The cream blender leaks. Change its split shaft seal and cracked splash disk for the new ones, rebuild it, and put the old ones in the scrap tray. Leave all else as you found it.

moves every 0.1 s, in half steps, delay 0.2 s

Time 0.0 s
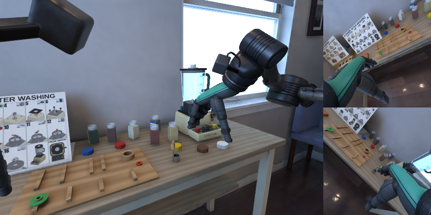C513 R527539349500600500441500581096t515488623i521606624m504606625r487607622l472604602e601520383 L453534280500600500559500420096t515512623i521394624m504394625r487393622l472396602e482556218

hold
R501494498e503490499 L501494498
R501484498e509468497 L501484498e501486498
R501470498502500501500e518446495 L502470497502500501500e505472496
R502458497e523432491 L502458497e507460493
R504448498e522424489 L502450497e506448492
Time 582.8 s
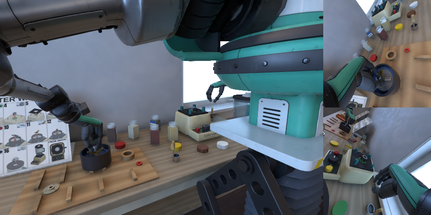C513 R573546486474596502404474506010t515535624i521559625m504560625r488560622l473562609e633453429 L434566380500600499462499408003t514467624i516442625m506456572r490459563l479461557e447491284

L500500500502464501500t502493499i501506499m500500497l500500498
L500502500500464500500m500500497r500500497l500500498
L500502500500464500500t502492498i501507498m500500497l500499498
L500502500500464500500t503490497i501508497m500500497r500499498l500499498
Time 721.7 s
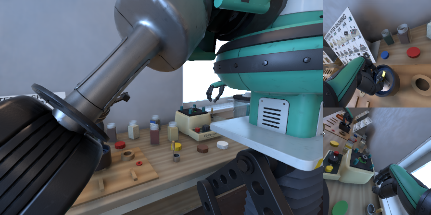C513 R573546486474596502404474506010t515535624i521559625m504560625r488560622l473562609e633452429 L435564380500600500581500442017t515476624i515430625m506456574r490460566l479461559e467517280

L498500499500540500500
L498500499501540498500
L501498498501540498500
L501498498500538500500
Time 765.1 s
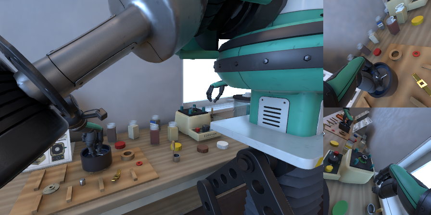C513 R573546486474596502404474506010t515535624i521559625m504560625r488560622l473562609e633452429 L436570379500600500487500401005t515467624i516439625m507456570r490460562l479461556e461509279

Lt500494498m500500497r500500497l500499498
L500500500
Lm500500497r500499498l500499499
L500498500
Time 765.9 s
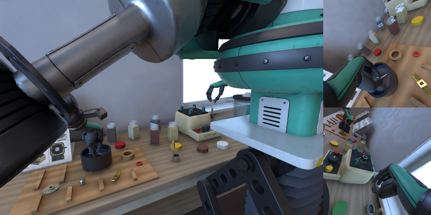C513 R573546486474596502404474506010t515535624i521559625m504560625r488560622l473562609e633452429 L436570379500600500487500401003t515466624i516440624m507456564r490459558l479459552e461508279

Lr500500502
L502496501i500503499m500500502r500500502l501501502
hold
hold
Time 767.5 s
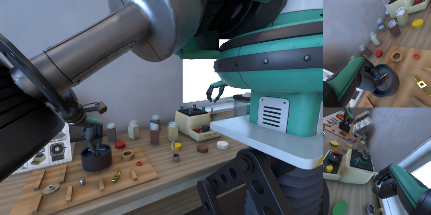C513 R573546486474596502404474506010t515535624i521559625m504560625r488560622l473562609e633452429 L436565379500600500487500401003t516466624i516439625m506456568r490458560l479460554e460507278

L502492501
L500492500
L498492499
hold
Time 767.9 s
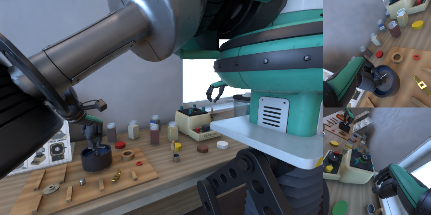C513 R573546486474596502404474506010t515535624i521559625m504560625r488560622l473562609e633452429 L436564379500600500487500401003t516466624i516439625m506456568r490458560l479460554e460507278

hold
hold
L501498496500504500500
L504496491500506500500
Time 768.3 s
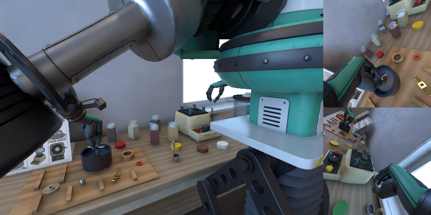C513 R573546486474596502404474506010t515535624i521559625m504560625r488560622l473562609e633452429 L436563379500600500487500401003t516466624i516439625m506456568r490458560l479460554e460507278

L505496482500512500500
L510494475500516500500
L508494474500520500500
L510496475498522499500
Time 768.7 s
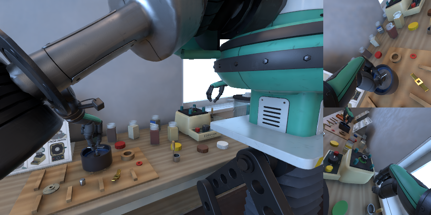C513 R573546486474596502404474506010t515535624i521559625m504560625r488560622l473562609e633452429 L437562376500600500480500402003t516466624i516439625m506456568r490458560l479460554e461507276

L509498477498524499500
L510500478500526500500
L509502477500528500500
L510502475500528500500
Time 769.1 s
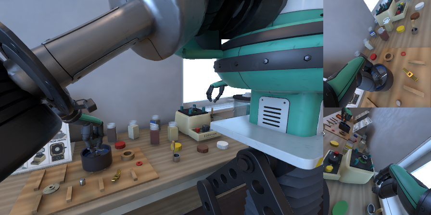C513 R573546486474596502404474506010t515535624i521559625m504560625r488560622l473562609e633452429 L439562371500600500464500407003t516466624i516439625m506456568r490458560l479460554e462506275

L510502475498528499500
L511502474498528499500
L511502474500526500500
L511504474500526500500
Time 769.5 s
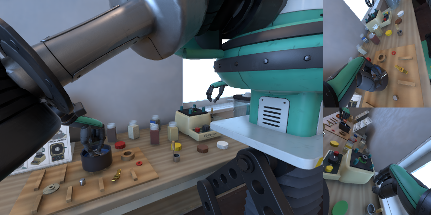C513 R573546486474596502404474506010t515535624i521559625m504560625r488560622l473562609e633452429 L441562366500600500446499416003t516466624i516439625m506456568r490458560l479460554e462505274

L513504475500528500500
L511504476498528499500
L510506478498528499500
L509508477498526499500
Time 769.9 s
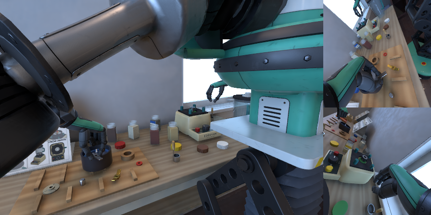C513 R573546486474596502404474506010t515535624i521559625m504560625r488560622l473562609e633452429 L443563361500600500431500427003t516466624i516439625m506456568r490458560l479460554e463505273

L511516476500528500500e493490500
L511522476500528500500
L510526478500528500500
L510524482498526499500
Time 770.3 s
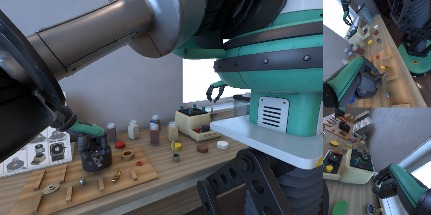C513 R573546486474596502404474506010t515535624i521559625m504560625r488560622l473562609e633452429 L445567356500600500418499442003t516466624i516439625m506456568r490458560l479460554e461503274

L509526484498522499500
L506528487500518500500
L506530492
L503528495
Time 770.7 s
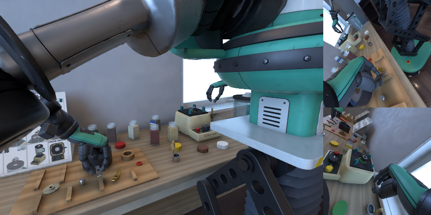C513 R573546486474596502404474506010t515535624i521559625m504560625r488560622l473562609e633452429 L447572353500600499410500456003t516466624i516439625m506456568r490458560l479460554e460503275

L502522497
L501514498
hold
L500502500
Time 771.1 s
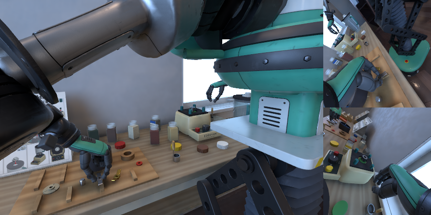C513 R573546486474596502404474506010t515535624i521559625m504560625r488560622l473562609e633452429 L447577352500600500410500457003t516466624i516439625m506456568r490458560l479460554e460504275

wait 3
L503500499
L503502499
L503504499
L500504500t499496499
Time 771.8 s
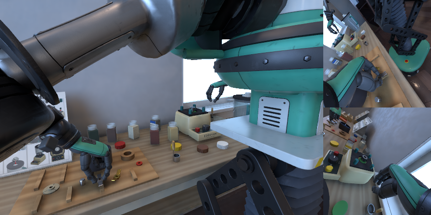C513 R573546486474596502404474506010t515535624i521559625m504560625r488560622l473562609e633452429 L448577352500600500410500457003t516466624i516439625m506456568r490458560l479460554e460504275

L500504500
L500504500
L502504501
L502504501
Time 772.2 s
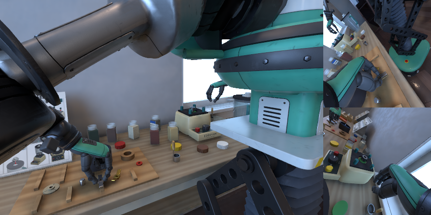C513 R573546486474596502404474506010t515535624i521559625m504560625r488560622l473562609e633452429 L448578352500600500410500457003t515466624i516439625m506456568r490458560l479460554e460505276

L500504500
hold
L500502500
hold
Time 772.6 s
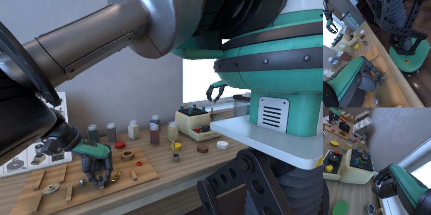C513 R573546486474596502404474506010t515535624i521559625m504560625r488560622l473562609e633452429 L448579352500600500410500457003t514466624i516439625m506456568r490458560l479460554e460505276

hold
hold
Lt500498500i500502500
Lt501500500i500501500
Lt500501500i500499500
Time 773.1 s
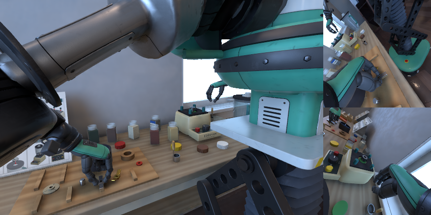C513 R573546486474596502404474506010t515535624i521559625m504560625r488560622l473562609e633452429 L448579352500600500410500457005t515467624i515439625m506456568r490458560l479460554e460505276

Lt500502500i500498500
Lt500502500i500497500
Lt500503500i500497500
Lt500505500i499497500m500500502r500500502l500500502
L500500500i499497500m500501504r500502503
Lr500502503l500500503
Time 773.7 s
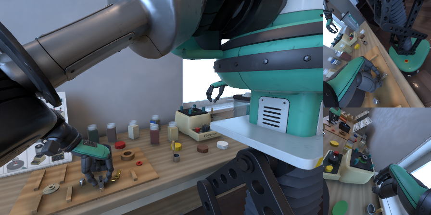C513 R573546486474596502404474506010t515535624i521559625m504560625r488560622l473562609e633452429 L448579352500600500410500457010t514470624i515435625m506456568r490459561l479460555e460505276

Lt501502500m500501503r500501503
Lm500500502
Lm500500502r500500502l500501501
hold
Ll500501501
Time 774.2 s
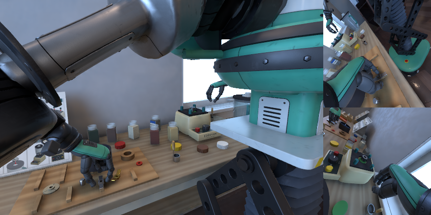C513 R573546486474596502404474506010t515535624i521559625m504560625r488560622l473562609e633452429 L448579352500600500410500457014t515474624i515433625m506457574r490460566l479461559e460505276

Lr500499501
Ll500500501
hold
Lt500502500i500498500
L500494500
L500488500
L499476502
L498466506
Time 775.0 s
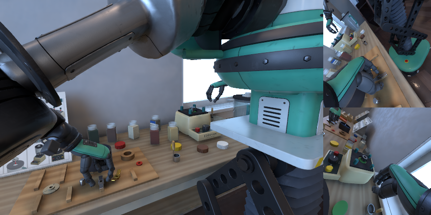C513 R573546486474596502404474506010t515535624i521559625m504560625r488560622l473562609e633452429 L448578352500600500410500457017t515476624i515431625m506457574r490460566l478461560e460505276

L495456511e489484502
L490452518
L485454526
L483458532
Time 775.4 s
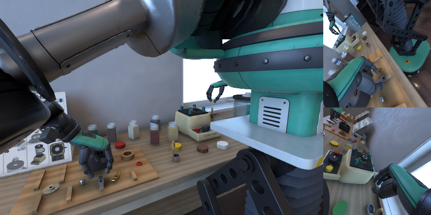C513 R573546486474596502404474506010t515535624i521559625m504560625r488560622l473562609e633452429 L447570354500600500410500457017t515476624i515431625m506457574r490460566l478461560e459502276

L482466536
L481476542
L480486547
L479492549
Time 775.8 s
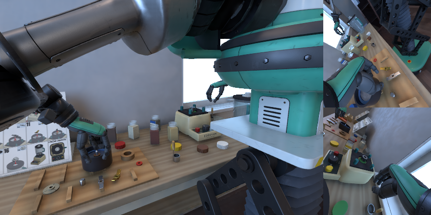C513 R573546486474596502404474506010t515535624i521559625m504560625r488560622l473562609e633452429 L443563362500600499410500457017t515476624i515431625m506457574r490460566l478461560e453500281

L479494549e467482545
L479496549
L477500547
L478504546
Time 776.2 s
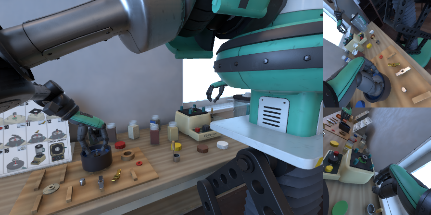C513 R573546486474596502404474506010t515535624i521559625m504560625r488560622l473562609e633452429 L439562371500600499410499457017t515476624i515431625m506457574r490460566l478461560e447497291

L485518533
L491528520
L497526508
L499516502
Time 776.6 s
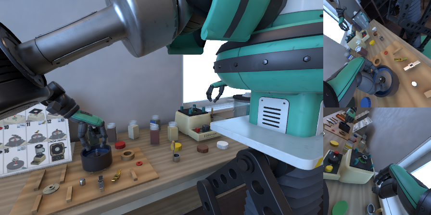C513 R573546486474596502404474506010t515535624i521559625m504560625r488560622l473562609e633452429 L435565378500600499410500457017t515476624i515431625m506457574r490460566l478461560e446501298

L501508498
hold
hold
hold
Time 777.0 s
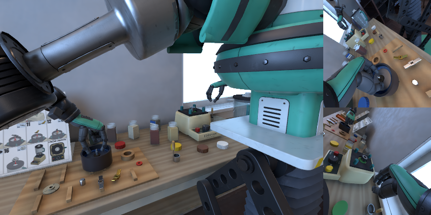C513 R573546486474596502404474506010t515535624i521559625m504560625r488560622l473562609e633452429 L435568379500600500410500457017t515476624i515431625m506457574r490460566l478461560e446503299

L500500500t500497500i500502500
L500502500t501493499i501505499m500500498r500500497l501500498
L500504500t500498500i500501500m500500501r500500499l501500500
L500504500t500501500
L500504500r500500501l500500501
L502504501
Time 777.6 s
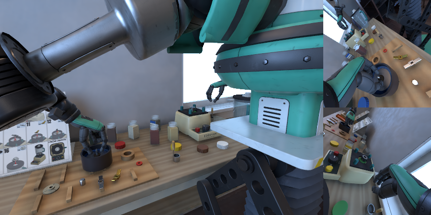C513 R573546486474596502404474506010t515535624i521559625m504560625r488560622l473562609e633452429 L435568379500600500410500457012t516472624i516433625m506457574r490460565l479461559e446503299

L502504501
L500504500
L500504500
L500504500
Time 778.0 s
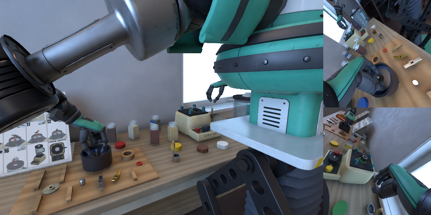C513 R573546486474596502404474506010t515535624i521559625m504560625r488560622l473562609e633452429 L435569379500600500410500457014t515474624i515432625m506457575r490460566l479461559e447504299

L500504500
L500504500
L501504498
L501504498
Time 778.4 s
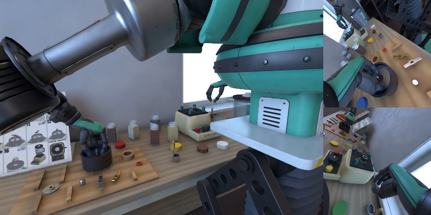C513 R573546486474596502404474506010t515535624i521559625m504560625r488560622l473562609e633452429 L435570379500600500410500457014t515474624i515432625m506457575r490460566l479461559e447504300

L501504498
L500500500
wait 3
Li500501500
hold
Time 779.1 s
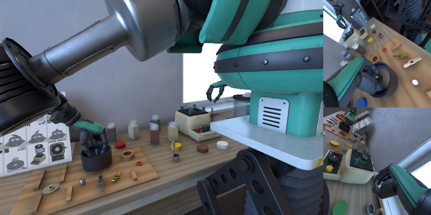C513 R573546486474596502404474506010t515535624i521559625m504560625r488560622l473562609e633452429 L436571379500600500410500457014t515474624i515433625m506457575r490460566l479461559e447504300

hold
hold
L500502500
L500504500i499501500
hold
hold
L498506499
hold
Li500500501
hold
Li500499500
L498506499
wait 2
L499504502
L499502502
hold
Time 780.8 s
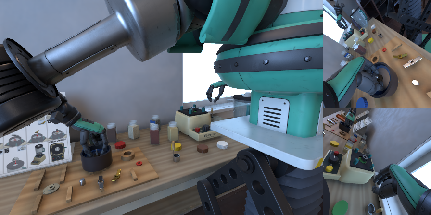C513 R573546486474596502404474506010t515535624i521559625m504560625r488560622l473562609e633452429 L436571379500600500410500457014t515474624i515433625m506457575r490460566l479461559e447504300

hold
Lt500496500i500504500
hold
Lt499496500i500505500
Lt500496500i501506500
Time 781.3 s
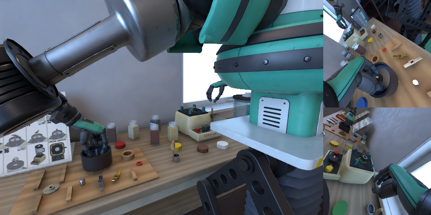C513 R573546486474596502404474506010t515535624i521559625m504560625r488560622l473562609e633452429 L436571379500600500410500457010t515471624i515435626m506457575r490460566l479461559e447505300

Lt500496500i501506500
Lt500501500i501507500
L498502499t500497499i500505498m500500499
Lt500496499i500505498m500500497r500500498l500500498
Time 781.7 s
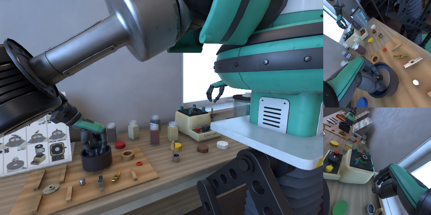C513 R573546486474596502404474506010t515535624i521559625m504560625r488560622l473562609e633452429 L436570379500600500410500457007t515469625i516438626m506457575r490460566l479461559e447504300

Lt501492498i501505498r500500497
Lm500500497r500500497l500500497
Lt500494499m500500497r500500497
Lm500500497r500499498l500499498
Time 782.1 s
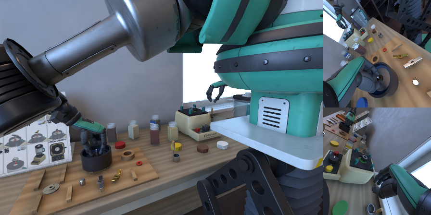C513 R573546486474596502404474506010t515535624i521559625m504560625r488560622l473562609e633452429 L435571379500600500410500457005t515468624i516440626m506457572r490460563l479461557e447504300

hold
hold
L500498500t500496499i500504499
L500496500t500499500i500501500
L499492502t500501500i500499500
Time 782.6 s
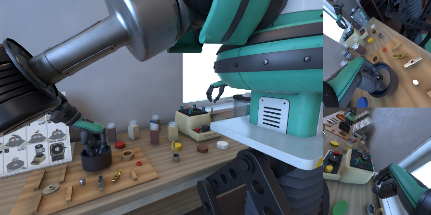C513 R573546486474596502404474506010t515535624i521559625m504560625r488560622l473562609e633452429 L435570379500600500410500457005t515468624i516439626m506457569r490459561l479460555e447504300

L500490500t500502500i500498500
L500492500500496500500t500503500i500496500m500500501
L500498500500490500500m500500502r500500502l500500502
L500500500500482500500i499498500m500500502l500501503
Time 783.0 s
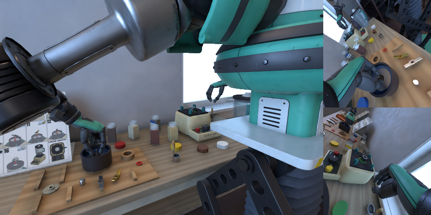C513 R573546486474596502404474506010t515535624i521559625m504560625r488560622l473562609e633452429 L435569379500600500410500457006t515468624i516439625m506457569r490459561l479460555e446504299

L500500500500474500500m500500502r500500502
L500500500500470500500m500500502r500500502l500501502
L500500500500468500500m500500502r500500502
L500498500500466500500m500500502
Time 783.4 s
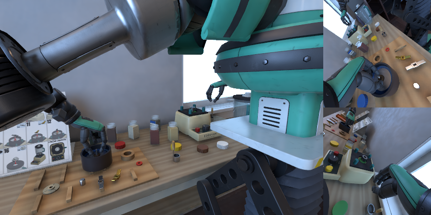C513 R573546486474596502404474506010t515535624i521559625m504560625r488560622l473562609e633452429 L435569379500600499417499445009t515470624i515436625m506457571r490459563l478461558e447502295

L500498500500466500500m500500502r500501501l501500501
L498500499500466500500r500501501
L499500497502468501500
L501500498502468501500
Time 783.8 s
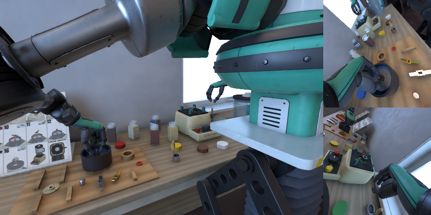C513 R573546486474596502404474506010t515535624i521559625m504560625r488560622l473562609e633452429 L435569379500600499432499427009t515470624i515436625m507457574r490459565l479461559e448500290

L500500500500466500500e510494475
L500500500500466500500e509494477
L500500500500468500500e511496476
L501500498500468500500e513500477
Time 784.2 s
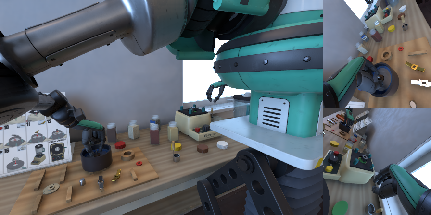C513 R573546486474596502404474506010t515535624i521559625m504560625r488560622l473562609e633452429 L435569379500600499454499411009t515470624i515436625m507457574r490460566l479461560e451499285

L500498500500466500500e515498479
L501500498500468500500e514500480
L500498500502470501500e511500484
L501502498500478500500
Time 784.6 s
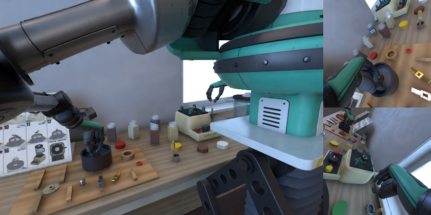C513 R573546486474596502404474506010t515535624i521559625m504560625r488560622l473562609e633452429 L435569379500600499473500404009t515470624i515436625m507457574r490460566l479461560e453499281

L500500500500486500500
L500500500500492500500
hold
hold
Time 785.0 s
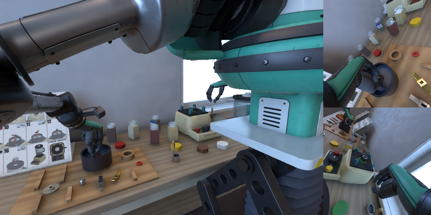C513 R573546486474596502404474506010t515535624i521559625m504560625r488560622l473562609e633452429 L436569379500600500486500401009t515470624i515436625m507457574r490460566l479461560e455499279

Lt500497500i500503500
Lt500495500i501505500
Li501505500
Lt500496500i501505500
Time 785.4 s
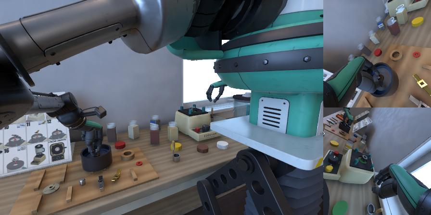C513 R573546486474596502404474506010t515535624i521559625m504560625r488560622l473562609e633452429 L436569379500600500487500401005t515468624i515439626m507457574r490460566l479461560e455499279

Lt500496500i500505500
Lt500496500i500505500
Lt500496500i501506500
Lt500495500i500501500
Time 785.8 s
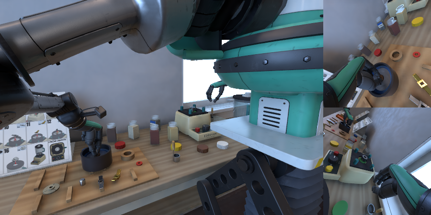C513 R573546486474596502404474506010t515535624i521559625m504560625r488560622l473562609e633452429 L436569379500600500487500401000t515463624i516444626m507457574r490460566l479461560e455499279

L500502500t500496499i501506498
Lt501490496i502512495m500500497r500500498l500500498
Lt501484493i503518492r500500497l500500497
Lt502483493m500500497r500500497
